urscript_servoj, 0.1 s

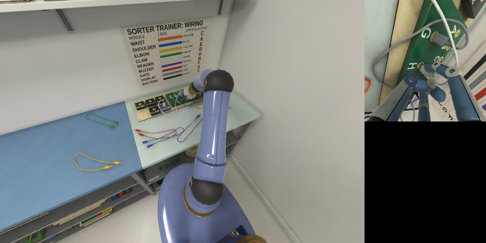R joints 35 41 12 90 34 15 -53, 681 -240 52, 64 -3 -77, 76 -10 64, 21, tips 0 27 100, 12 0 143, -15 3 145. Torso joints 454. Base. Camera 9 117 654, 57 -28 -77, -44 -90 0
servoj([0.6166, 0.7161, 0.2116, 1.5746, 0.6004, 0.2693, -0.9238])
rq_move(218)
set_thumb([0.000, 0.027, 0.100])
set_index([0.012, 0.000, 0.143])
set_middle([-0.015, 0.003, 0.145])
set_torso([0.454])
set_base([0.000, 0.000, 0.0000])

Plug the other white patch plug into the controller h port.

servoj([0.6210, 0.7308, 0.2188, 1.5731, 0.6010, 0.2589, -0.9303])
rq_move(244)
set_thumb([0.000, 0.028, 0.100])
set_index([-0.003, -0.001, 0.135])
set_middle([0.001, 0.000, 0.138])
